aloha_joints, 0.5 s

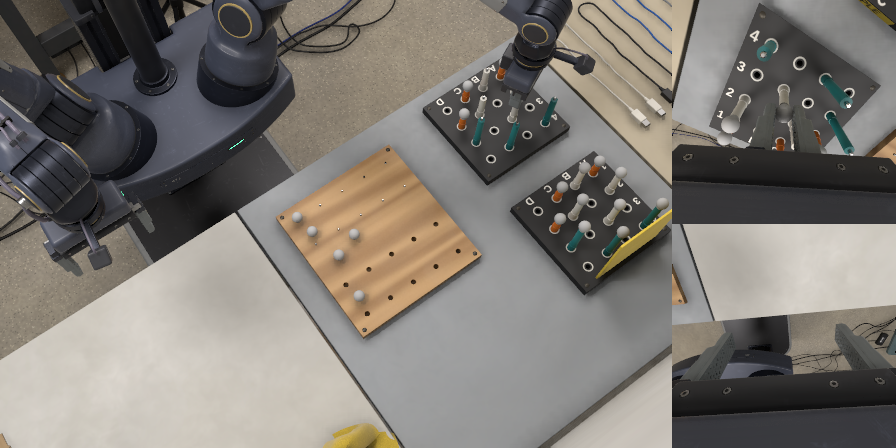R joints -11 4 4 94 -20 87 16, 385 -224 1060, 0 0 -100, 0 -100 0, 110. L joints 31 30 0 70 -18 71 -1, 469 515 898, 0 0 -100, 43 -90 0, 18. Torso joints 430. Base. Camera 939 -141 2063, -36 19 -92, 56 83 -5
[0.538, 0.522, -0.006, 1.218, -0.315, 1.234, -0.018, 0.16, -0.185, 0.072, 0.067, 1.642, -0.343, 1.521, 0.285, 1.00, 0.430, 0.000, 0.000, 0.000]

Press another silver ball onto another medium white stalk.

[0.556, 0.524, 0.025, 1.215, -0.332, 1.238, -0.008, 0.00, -0.184, 0.073, 0.067, 1.644, -0.343, 1.519, 0.285, 1.00, 0.430, 0.000, 0.000, 0.000]
